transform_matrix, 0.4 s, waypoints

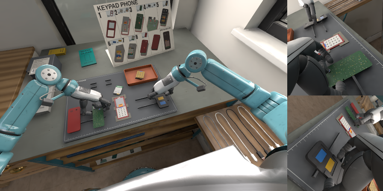R 430 -182 17, 16 1 -99, -2 100 0, 31, tips 15 15 108, 16 79 109, 6 43 74. L 426 101 11, -35 0 -94, -1 100 0, 29, tips 16 -17 107, 16 -77 107, 6 -43 74. Base. Camera 142 -20 480, 56 -16 -81, -28 -96 0
right matrix: -0.987 -0.018 0.158 0.430 -0.018 1.000 0.006 -0.182 -0.158 0.003 -0.987 0.017; gripper: 0.031; thumb: 0.015 0.015 0.108; index: 0.016 0.079 0.109; middle: 0.006 0.043 0.074
left matrix: -0.937 -0.008 -0.349 0.426 -0.008 1.000 -0.002 0.101 0.349 0.001 -0.937 0.011; gripper: 0.029; thumb: 0.016 -0.017 0.107; index: 0.016 -0.077 0.107; middle: 0.006 -0.043 0.074
base: 0.000 0.000 0.000

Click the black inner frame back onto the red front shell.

right matrix: -0.986 -0.009 0.169 0.430 -0.009 1.000 0.000 -0.182 -0.169 -0.001 -0.986 0.017; gripper: 0.032
left matrix: -0.935 -0.006 -0.354 0.426 -0.008 1.000 0.003 0.101 0.354 0.005 -0.935 0.011; gripper: 0.023; thumb: 0.017 -0.020 0.107; index: 0.016 -0.073 0.108; middle: 0.006 -0.044 0.074
base: -0.001 0.000 0.000
